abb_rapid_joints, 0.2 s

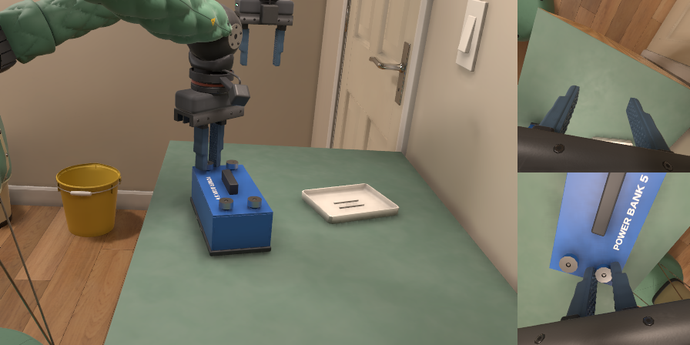R joints -31 134 35 124 120 -67 101, 612 -266 84, -1 0 -100, -74 -67 0, 19. L joints 112 30 -89 100 -69 98 -7, 717 19 202, -1 0 -100, 98 20 -1, 60. Torso joints 454. Camera 598 -1126 416, 11 92 -38, 99 -9 7
T_ROB_R: MoveAbsJ [-30.6,134.0,35.1,124.4,119.6,-67.2,100.9], vmax, fine, tool0;
T_ROB_R: g_MoveTo 18.8;
T_ROB_L: MoveAbsJ [111.9,29.8,-89.2,100.4,-69.3,97.8,-6.5], vmax, fine, tool0;
T_ROB_L: g_MoveTo 60.2;
Set_torso [454.4];

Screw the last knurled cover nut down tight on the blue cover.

T_ROB_R: MoveAbsJ [-30.2,134.4,34.5,124.6,119.4,-66.4,106.0], vmax, fine, tool0;
T_ROB_R: g_MoveTo 0.0;
T_ROB_L: MoveAbsJ [111.8,29.9,-89.3,100.5,-69.3,97.7,-6.5], vmax, fine, tool0;
Set_torso [455.7];
